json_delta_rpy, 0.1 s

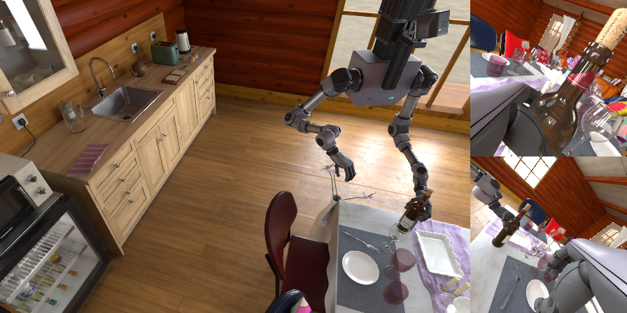R 379 -243 353, 26 9 -96, 66 71 24, 39, tips 15 20 124, 23 74 126, 5 74 125, -13 74 122, -34 75 109. L 500 153 160, 43 -80 -42, -88 -47 0, 67, tips 15 -4 124, 24 -85 125, 5 -88 125, -15 -92 122, -37 -88 109. Base. Camera 1301 -887 1368, -74 7 -67, 9 100 0

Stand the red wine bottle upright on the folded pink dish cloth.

{"left": {"position": {"x": -0.5, "y": 0.2, "z": 0.1}, "grip": 0.53, "thumb": {"thumb_x": 1.0, "thumb_y": -15.4, "thumb_z": -1.6}, "index": {"index_x": -0.5, "index_y": 8.6, "index_z": -0.8}, "middle": {"middle_x": 0.0, "middle_y": 1.3, "middle_z": 0.1}, "ring": {"ring_x": 0.6, "ring_y": 3.3, "ring_z": 0.0}, "little": {"little_x": 0.6, "little_y": 2.9, "little_z": -0.1}}}
